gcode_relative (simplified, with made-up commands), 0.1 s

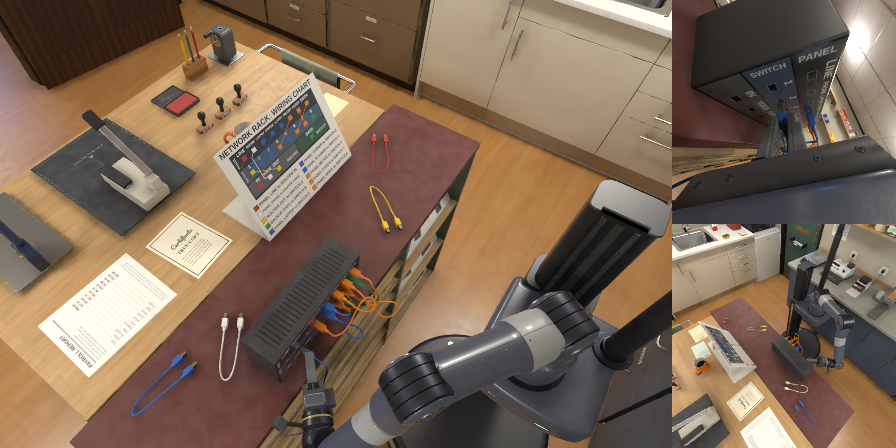R 355 -413 944, -72 -69 -1, 0 0 100, 13. Base. Camera 619 -158 2005, -47 -33 -82, -58 82 0

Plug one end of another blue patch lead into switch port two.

G91 G1 X0.0 Y0.0 Z0.0 A0.0 B0.0 C0.0 S0.0
